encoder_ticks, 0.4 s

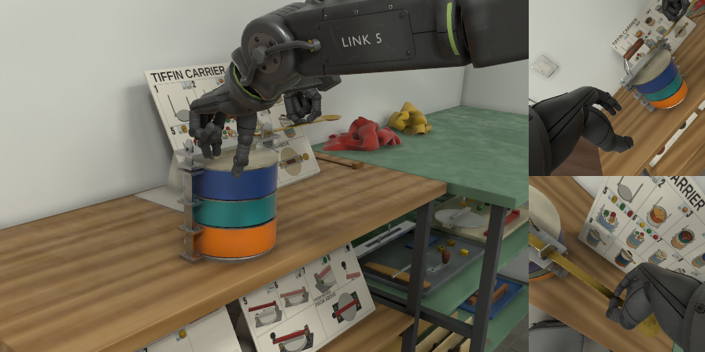R joints 85 36 -114 96 69 -65 101, 503 -149 180, -35 24 -91, 77 -49 -42, 0, tips 15 29 92, 16 46 92, 5 38 53, -9 37 47, -19 35 43. L joints 45 60 -61 94 83 -34 -20, 557 247 214, 15 -13 -98, -74 65 -19, 46, tips 13 -10 105, 20 -69 105, 6 -69 105, -8 -34 56, -18 -33 50. Torso joints 906. Base. Camera 366 941 414, 19 -94 -29, -98 -21 3
3019,2462,755,3137,2838,1309,3191,0,15,29,92,16,46,92,5,38,53,-9,37,47,-19,35,43,2558,2725,1356,3114,2989,1666,1819,46,13,-10,105,20,-69,105,6,-69,105,-8,-34,56,-18,-33,50,906,0,0,2048

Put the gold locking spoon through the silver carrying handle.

3015,2442,761,3119,2844,1305,3191,0,17,43,81,17,37,89,5,38,53,-9,37,47,-18,35,43,2557,2725,1356,3114,2989,1666,1819,46,13,-10,105,20,-69,105,6,-69,105,-8,-34,56,-17,-33,50,906,0,0,2048
